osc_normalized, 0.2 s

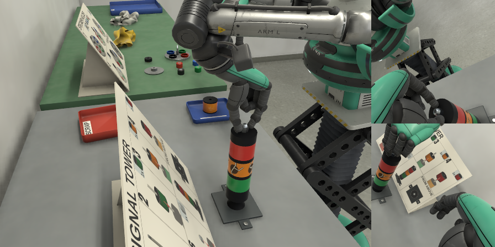R 407 69 267, 0 0 -100, 78 63 0, 75, tips 15 2 125, 24 92 126, 6 92 125, -10 40 66, -21 39 59. L 432 299 217, 1 0 -100, 96 29 1, 5, tips 15 -32 124, 15 -60 126, 7 -44 74, -10 -40 66, -21 -39 60. Base. Camera 614 761 518, -12 -84 -53, -99 15 -1

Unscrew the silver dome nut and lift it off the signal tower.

[0.000, 0.000, 0.000, 0.000, 0.000, 0.000, -0.56, 0.000, 0.000, 0.000, 0.000, 0.000, 0.000, 0.000, 0.000, 0.000, 0.000, 0.000, 0.000, 0.000, 0.000, 0.000, 0.000, 0.000, -0.001, -0.002, 0.004, 0.025, 1.00, 0.000, -0.002, 0.001, 0.004, 0.021, 0.000, 0.000, 0.000, 0.000, 0.000, 0.000, 0.000, 0.000, 0.000, 0.000, 0.000, 0.000, 0.000]
